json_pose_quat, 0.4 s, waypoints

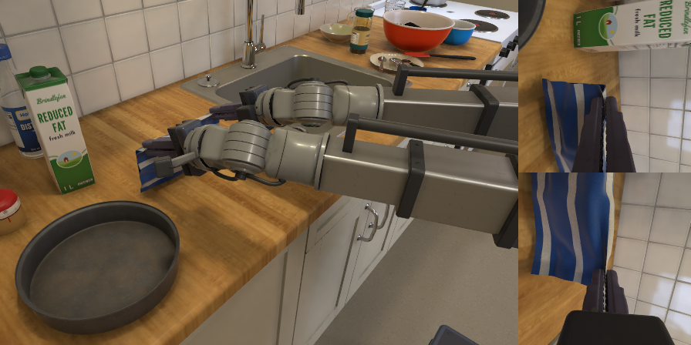R 806 244 1023, 92 4 -38, 38 2 92, 2. L 795 415 1023, 92 4 -38, 38 2 93, 3. Camera 282 734 1398, 51 -62 -59, -76 -65 3
{"right": {"position": [0.806, 0.244, 1.023], "rotation": [0.385, 0.575, 0.600, 0.401], "gripper": 0.002}, "left": {"position": [0.795, 0.415, 1.023], "rotation": [0.385, 0.575, 0.600, 0.402], "gripper": 0.003}}

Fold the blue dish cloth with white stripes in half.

{"right": {"position": [0.786, 0.243, 1.013], "rotation": [0.371, 0.584, 0.608, 0.389], "gripper": 0.000}, "left": {"position": [0.777, 0.414, 1.012], "rotation": [0.372, 0.583, 0.610, 0.386], "gripper": 0.006}}
